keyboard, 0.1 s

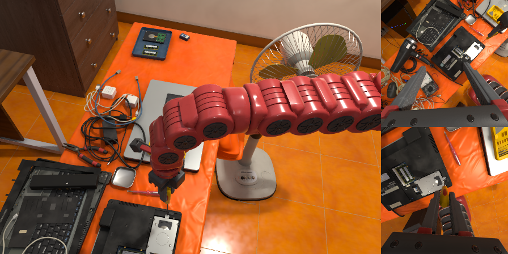R -9 718 323, 1 100 -1, 62 0 79, 18. L -107 503 55, -26 90 35, 79 -1 61, 80. Camera 902, 6 80 60, 100 -7 0

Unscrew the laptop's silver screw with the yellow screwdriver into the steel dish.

R> r2 x17
